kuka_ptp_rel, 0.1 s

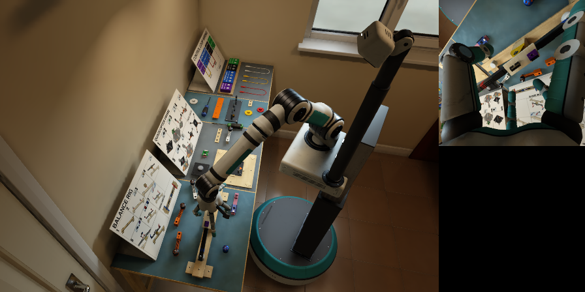R joints -65 43 84 -8 61 49, 338 517 216, 6 -17 -98, 94 34 -1, 96, tips 0 -61 147, 111 -36 131, 31 44 147, -31 43 147, -113 -37 129. Torso joints 780. Base. Camera -18 1058 1378, 33 -56 -76, -86 -52 1

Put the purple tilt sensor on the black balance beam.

PTP_REL {A1 0.70, A2 -1.67, A3 2.59, A4 0.54, A5 -1.75, A6 -0.81}
GRIP(77.0)
SET_thumb({thumb_x 0.0, thumb_y 2.2, thumb_z 0.0})
SET_middle({middle_x -1.9, middle_y -2.6, middle_z 0.0})
SET_ring({ring_x 2.0, ring_y -2.6, ring_z 0.0})
